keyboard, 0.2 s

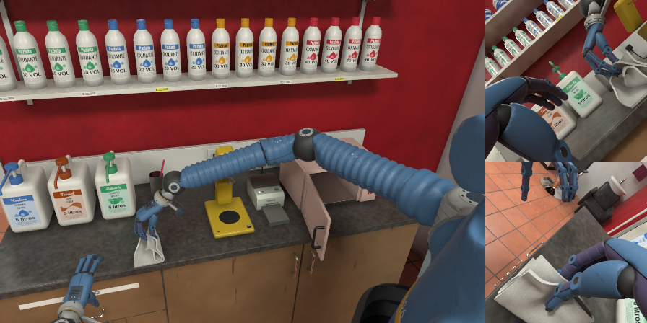R -315 880 961, -3 100 -1, -94 -3 -34, 6, tips 14 25 144, 23 45 143, 6 47 143, -11 42 138. L -441 895 767, -4 65 76, 4 76 -65, 116, tips 15 27 139, 23 -111 142, 6 -111 142, -10 -112 137. Camera 1821, 1 50 87, 100 -3 0

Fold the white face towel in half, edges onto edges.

R> a5 f2 s1 i1 l1 x6
